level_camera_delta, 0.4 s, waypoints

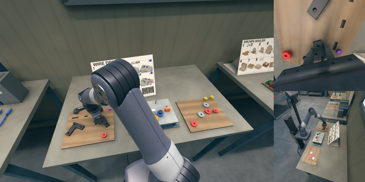R -238 652 377, 0 100 0, -59 0 81, 36. Base. Head -10 46. Camera 677, 0 72 70, 100 0 0

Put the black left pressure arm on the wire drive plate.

R500500500500501499464 B500500500
